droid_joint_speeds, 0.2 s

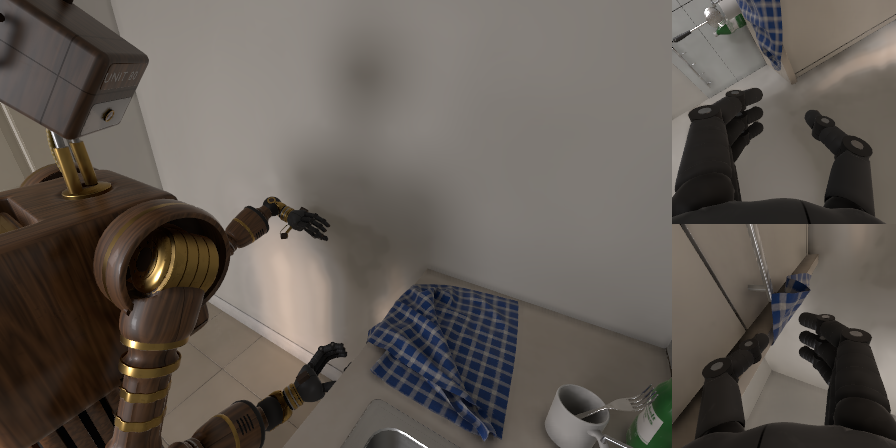R joints -36 7 98 -141 -54 65, 368 -376 840, 85 -42 31, 41 91 8, 35, tips 0 -27 145, 23 25 147, 0 26 147, -23 25 147. L joints 36 -11 72 -118 85 79, 665 -76 1007, 13 -95 -27, 48 30 -82, 49, tips 0 34 145, 23 -33 147, 0 -32 147, -23 -33 147. Torso joints 753. Camera -137 -731 1569, 72 53 -45, 59 -81 -2

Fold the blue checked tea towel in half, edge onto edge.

[0.02, 0.27, 0.04, 0.09, 0.13, 0.18, 0.78, 0.000, 0.003, 0.000, 0.000, 0.000, 0.000, 0.000, -0.009, 0.000, 0.000, -0.006, 0.000, 0.00, 0.00, 0.00, 0.00, 0.00, 0.00, 0.61, 0.000, 0.000, 0.000, 0.000, 0.000, 0.000, 0.000, 0.000, 0.000, 0.000, 0.000, 0.000, 0.000]
